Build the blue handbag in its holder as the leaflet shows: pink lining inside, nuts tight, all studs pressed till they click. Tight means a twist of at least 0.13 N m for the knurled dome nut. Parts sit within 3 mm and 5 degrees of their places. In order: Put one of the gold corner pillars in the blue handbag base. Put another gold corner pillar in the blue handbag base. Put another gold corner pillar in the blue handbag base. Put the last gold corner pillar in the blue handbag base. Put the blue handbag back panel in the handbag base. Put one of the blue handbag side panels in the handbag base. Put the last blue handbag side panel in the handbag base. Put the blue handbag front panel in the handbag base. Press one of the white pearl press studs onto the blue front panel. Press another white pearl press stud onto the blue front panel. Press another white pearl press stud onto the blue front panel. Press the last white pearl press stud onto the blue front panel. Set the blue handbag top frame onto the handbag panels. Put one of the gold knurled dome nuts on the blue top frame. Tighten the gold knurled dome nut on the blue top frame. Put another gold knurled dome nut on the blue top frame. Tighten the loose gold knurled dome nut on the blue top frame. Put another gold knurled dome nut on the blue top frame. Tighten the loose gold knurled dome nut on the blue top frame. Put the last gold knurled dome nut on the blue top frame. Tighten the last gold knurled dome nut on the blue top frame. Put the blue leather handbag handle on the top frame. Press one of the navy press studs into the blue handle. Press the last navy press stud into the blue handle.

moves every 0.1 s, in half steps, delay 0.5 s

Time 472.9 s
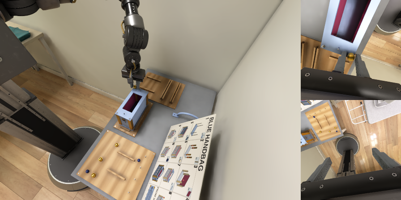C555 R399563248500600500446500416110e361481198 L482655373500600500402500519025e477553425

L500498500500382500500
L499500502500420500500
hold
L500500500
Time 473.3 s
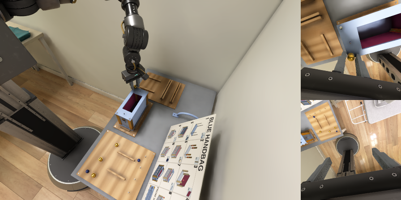C555 R399563248500600500446500416110e361481198 L482655373500600500431500427025e477554425

hold
hold
L500500500500550500488e503494495
L500500500500598500500
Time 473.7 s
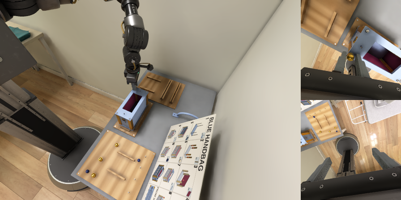C555 R399563248500600500446500416110e361481198 L482655373500600500492500400025e476555425

L500500500500624500500
L498500499500626500500
L500500500501630498500e503496495
L500500500501628498500
L500500500500628500500
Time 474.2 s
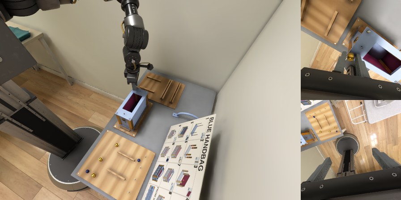C555 R399563248500600500446500416110e361481198 L482655373500600500471500404020e477554425

L500500500500626500500e502496497
L500500500500628500500
L500500500501628498500
L500500500501630498500
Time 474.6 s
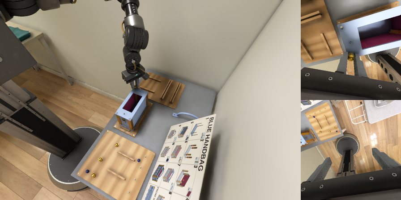C555 R399563248500600500446500416110e361481198 L482655373500600500407500462017e477553425

L502500501500630500500e501496498
L502500501500626500500
L502500501498628499500
L503500499499626497500e501496498
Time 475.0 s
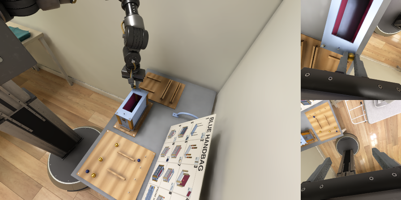C555 R399563248500600500446500416110e361481198 L481655373500600500407500537017e477553424

L501500498500628500500
L501500498500628500500
L501500498500628500500e502496497
L501500498498628499500
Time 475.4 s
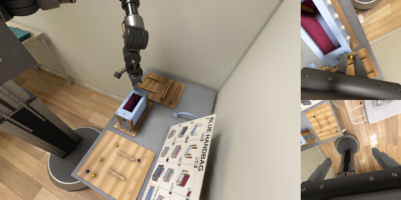C555 R399563248500600500446500416110e361481198 L481655373500600500482500598017e477552424

L501500498498628499500
L500500500500626500500e502496497
L501500498500628500500
L501498498500628500500
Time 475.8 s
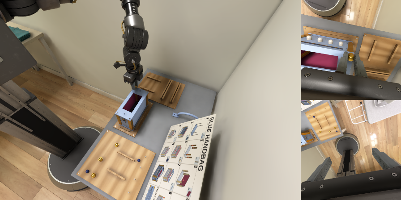C555 R399563248500600500446500416110e361481198 L481655373500600500565500576017e478552424

L499500497500630500500e503496495
L498500499498630499500
L499498497498612499515
L500498500500528500508
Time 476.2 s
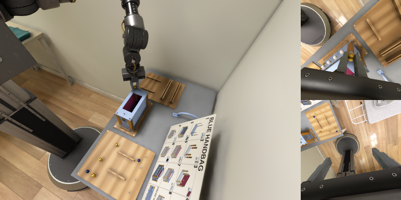C555 R399563248500600500446500416110e361481198 L482655373500600500600500497017e478551423

L500498500500438500500e500500496
L498498499500384500500
L498500499500372500500
L499500502500372500500e499502502
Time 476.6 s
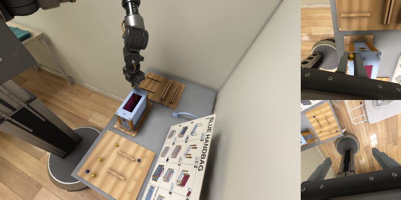C555 R399563248500600500446500416110e361481198 L482655373500600500568500427017e478550423

L502500501500372500500
L500500500500372500500
L500500500500372500500
L500500500500372500500e500500504
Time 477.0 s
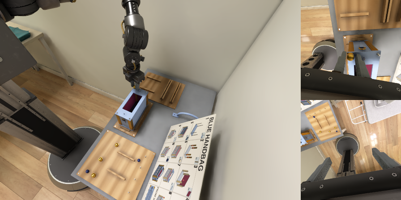C555 R399563248500600500446500416110e361481198 L482655373500600500587500451025e478551423

L500500500500372500500
L498500499500374500500
L498500499500374500500
L500500500500372500500e500500500
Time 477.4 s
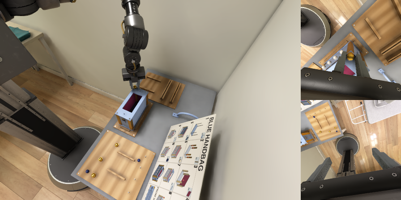C555 R399563248500600500446500416110e361481198 L482655373500600500596500527025e478551423

L500500500500374500500
L500500500500372500500
L498500499500372500500
L500498500500372500500e499502502
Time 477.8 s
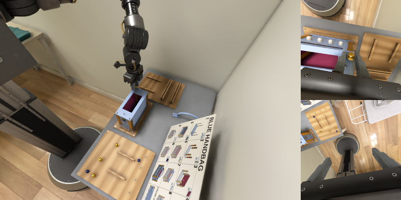C555 R399563248500600500446500416110e361481198 L482655373500600500539500592025e478552424

L499500502500372500500
L500500500500374500500
L500500500499372502500e499500502
L500498500500372500500
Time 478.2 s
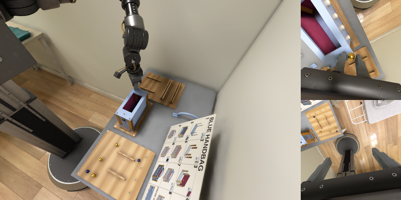C555 R399563248500600500446500416110e361481198 L482655373500600500454500589025e477553424

L500498500500370500500
L498500499500372500500
L500500500500372500500e499502502
L500500500500374500500
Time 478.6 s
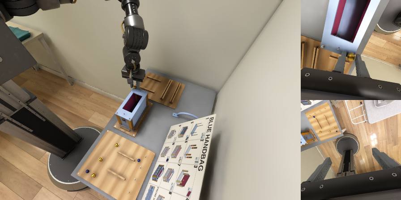C555 R399563248500600500446500416110e361481198 L482655373500600500402500520025e477553424

L500500500500382500500
L500500500500422500500e500498504
L500500500500466500500
hold
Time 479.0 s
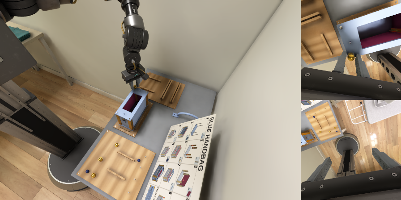C555 R399563248500600500446500416110e361481198 L482655373500600500424500435025e477554425

hold
hold
L500500500498546499482
L500500500498592499500
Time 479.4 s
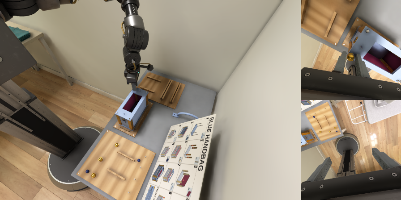C555 R399563248500600500446500416110e361481198 L482655373500600500489500401025e477554425

L499500502500618500500e501496498
L498498499500618500500
L500498500500618500500
L500500500501618498500
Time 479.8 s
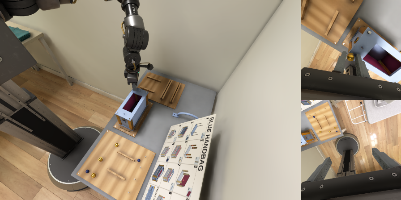C555 R399563248500600500446500416110e361481198 L482655373500600500490500400025e477554425

L500500500501618498500e503496495
L500500500501620498500
L500500500500618500500
L500500500500618500500
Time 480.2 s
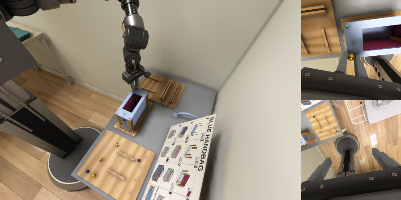C555 R399563248500600500446500416110e361481198 L482655373500600500422500438017e477554425

L500500500501618498500e504494493
L500500500501620498500
L500500500501618498500
L500500500500618500500
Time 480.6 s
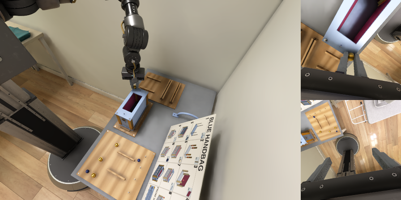C555 R399563248500600500446500416110e361481198 L481655373500600500403500526016e477553425

L500500500500620500500
L501500498500620500500e503494499
L501500498500620500500
L501500498500620500500
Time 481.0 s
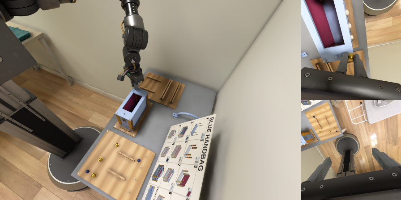C555 R399563248500600500446500416110e361481198 L481655373500600500454500589016e477552424

L501500498500618500500e503494499
L501500498500618500500
L501500498498618499500
L501500498498620499500
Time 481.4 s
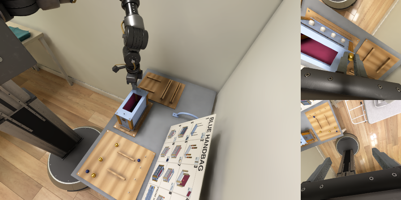C555 R399563248500600500446500416110e361481198 L481655373500600500525500597016e477552424

L501500498499618497500e502494497
L501500498501620498500
L500500500500620500500
L500500500500612500500
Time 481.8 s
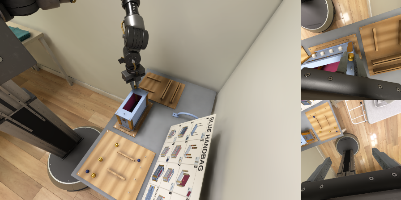C555 R399563248500600500446500416110e361481198 L482655373500600500593500538016e478551424

L502500501500574500500
hold
hold
hold
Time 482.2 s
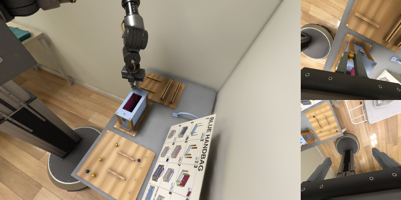C555 R399563248500600500446500416110e361481198 L481655373500600500590500457017e478551423

L500500500501544498500
L500500500501580498500e504492498
L500500500500566500500
L500500500500528500500
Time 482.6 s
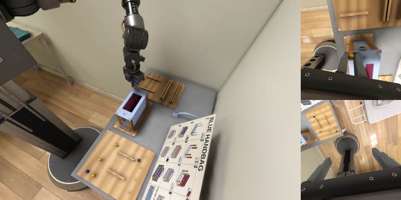C555 R399563248500600500446500416110e361481198 L481655373500600500572500430016e478551423

hold
hold
L500500500500500500515
L500500500500500500508
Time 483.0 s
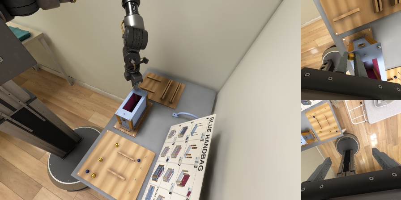C555 R399563248500600500446500416110e361481198 L482655373500600500545500411017e478550423

hold
hold
hold
hold
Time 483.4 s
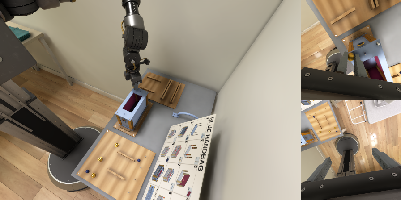C555 R399563248500600500446500416110e361481198 L482655373500600500540500408017e478550423

L498496499
L500482500
L499462497500492500500
L498440492500470500500
L492428479500446500500
L480448442499424502500
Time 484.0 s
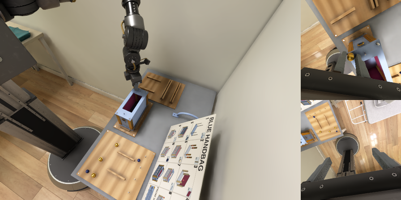C555 R399563248500600500446500416110e361481198 L482655373500600500540500408025e478550423

L470476402499414502500e556486405
L463494376502410501500
L463498369502408501500
L460500370500406500500
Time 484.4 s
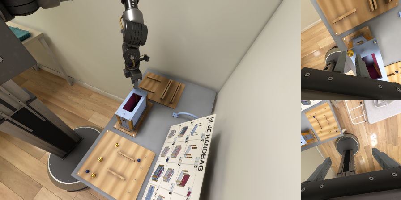C555 R399563248500600500446500416110e361481198 L481646372500600500552500415025e478546424

L459502374499406502500e534504351
L461514383497406501500e519514355
Re498502499 L464534394500406500500
L469564407500406500500
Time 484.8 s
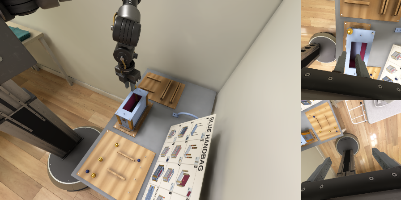C555 R399563248500600500446500416110e361481198 L476641356500600500587500451025e486544408

L476584418498408499500
L479608432497408501500
L481610438497410501503
L482606446500416500500
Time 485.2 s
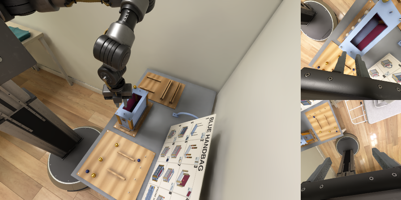C555 R399563248500600500446500416110e361481198 L469642331500600500599500513025e494545378

L485592450498426499500
L489568462498444499500
L495544478498462499500
L499522490
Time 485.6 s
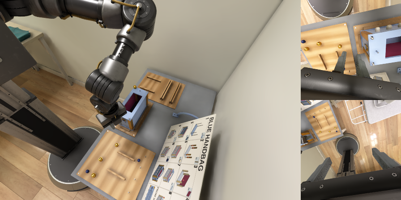C555 R399563248500600500446500416110e361481198 L463658313500600500571500570025e492559358

L501508498500494500500
hold
hold
L500500500
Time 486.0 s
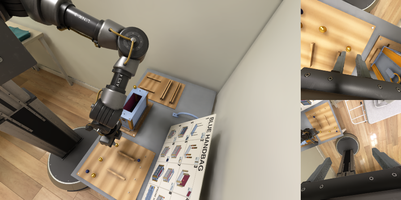C555 R399563248500600500446500416110e361481198 L460677303499600500527500596028e486576349

L500510500
L501526503
L501538503
L502542501
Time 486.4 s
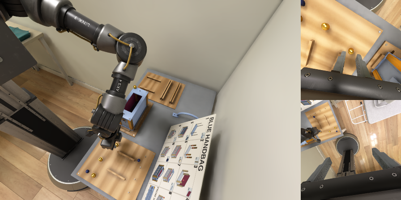C555 R399563248500600500446500416110e361481198 L459679302499600500519500598028e485578348

L500534500
hold
L500504500499500497472
hold
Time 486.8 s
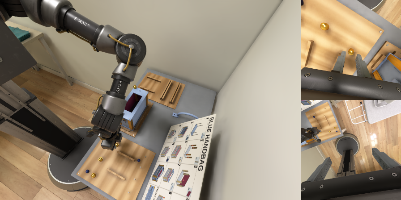C555 R399563248500600500446500416110e361481198 L460682302500600500519500598028e484580348

hold
hold
L499490502500498500500
L499470502e510476499
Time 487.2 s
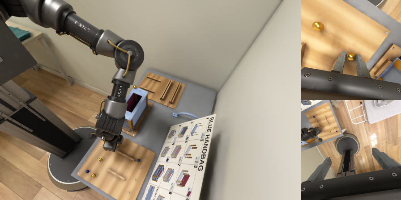C555 R399563248500600500446500416110e361481198 L460688302500600500519500598028e482584347

L506452506500478500500
L512442515501442503500
L520438525501408503500
L526434531500386500500
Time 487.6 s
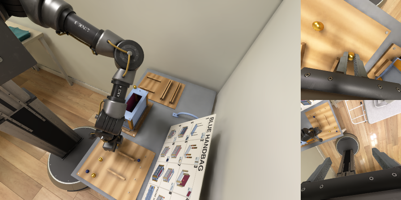C555 R399563248500600500446500416110e361481198 L460688302501600500519500598017e482584347

L529434533500378500500e519470548
L527436532500376500500e523450538
L527434532501376503500e524432530
L526434533501376503500e520434532
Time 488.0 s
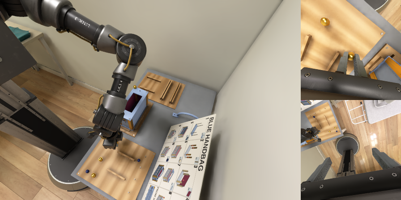C555 R399563248500600500446500416110e361481198 L461680303500600500502500600017e485579350

L526434533502376501500e519430533
L526436533502376501500e513440535
L530442536500378500500e511438535
L531454537499384502500e507448545
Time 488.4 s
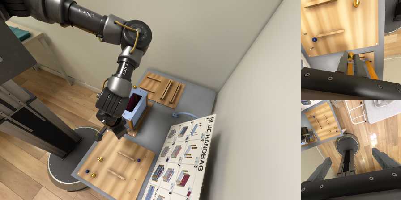C555 R399563248500600500446500416110e361481198 L466667309501600499428501569017e489573360

L529468533499404502500e504464543
L523484527499430502500
L514494519500460500500
hold
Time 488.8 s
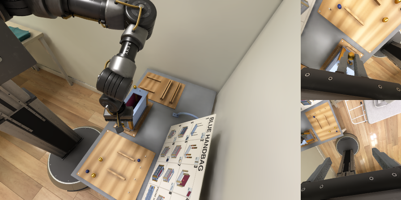C555 R399563248500600500446500416110e361481198 L472653316500600500401500490017e493559367

hold
L499500497502500501500
hold
L500500500
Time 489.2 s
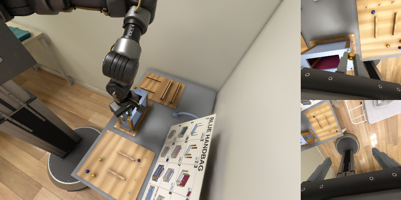C555 R399563248500600500446500416110e361481198 L477646323500600499429500430017e494552375

L499502502500498500500
L499510502498490499500
L499520502498482499500
L497528501500476500500
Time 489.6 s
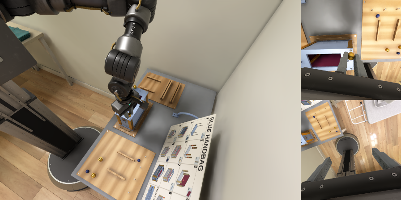C555 R399563248500600500446500416110e361481198 L478646323500600500435500424017e494552376

L497532501500474500500
L497530501500482500500
L500522500500500500500
L500512500500548500500
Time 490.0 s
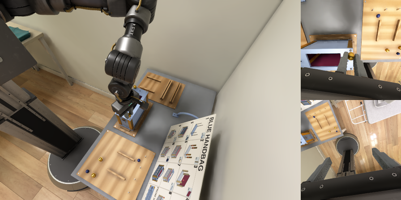C555 R399563248500600500446500416110e361481198 L478648324500600500438500422017e493553376

L499504502500596500500e502488494
L501504503500624500500
L501504503501628498500
L501504503501628498500
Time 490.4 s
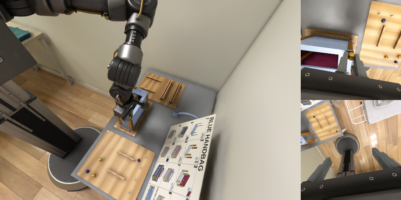C555 R399563248500600500446500416110e361481198 L478653324500600500449500414017e493557376

L501504503501628498500e502484489
L502504501500630500500
L502504501502630501500
L502504501501630498500
